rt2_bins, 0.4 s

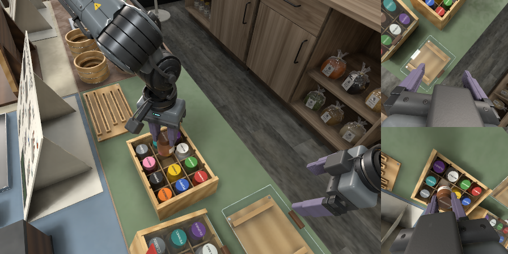R 384 -105 940, 0 0 -100, 2 100 0, 33. L 430 228 969, -11 -41 -91, -97 25 0, 94. Base. Camera 711 61 1415, -61 -19 -77, -31 95 1

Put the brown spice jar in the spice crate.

0 131 128 124 127 129 130 175 128 128 128 128 128 128 0 128 128 128
